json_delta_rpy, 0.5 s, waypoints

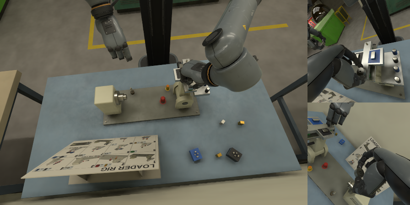R 496 -170 320, 0 0 -100, 97 26 0, 10, tips 17 28 108, 25 63 109, 6 45 64, -14 43 56. L 615 62 277, 1 0 -100, 82 57 0, 9, tips 16 -29 123, 25 -64 125, 6 -45 63, -13 -42 56. Base. Camera 881 -76 752, -40 -1 -92, 10 99 -5

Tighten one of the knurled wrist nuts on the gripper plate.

{"right": {"position": {"x": -0.3, "y": -0.4, "z": 0.2}, "rotation": {"roll": 0.1, "pitch": 0.0, "yaw": 0.0}, "grip": 0.00, "thumb": {"thumb_x": 1.0, "thumb_y": 4.7, "thumb_z": -1.7}, "index": {"index_x": 0.0, "index_y": -5.4, "index_z": -2.4}, "middle": {"middle_x": 0.0, "middle_y": 0.1, "middle_z": 0.0}, "ring": {"ring_x": 0.2, "ring_y": -0.4, "ring_z": 0.4}}, "left": {"position": {"x": -0.9, "y": -0.6, "z": 0.1}, "rotation": {"roll": 0.3, "pitch": 0.1, "yaw": -0.1}, "grip": 0.13, "thumb": {"thumb_x": -0.4, "thumb_y": 2.7, "thumb_z": 0.4}, "index": {"index_x": 0.0, "index_y": -2.6, "index_z": 0.2}, "middle": {"middle_x": 0.0, "middle_y": -0.1, "middle_z": 0.0}, "ring": {"ring_x": 0.0, "ring_y": 0.5, "ring_z": -0.1}}}
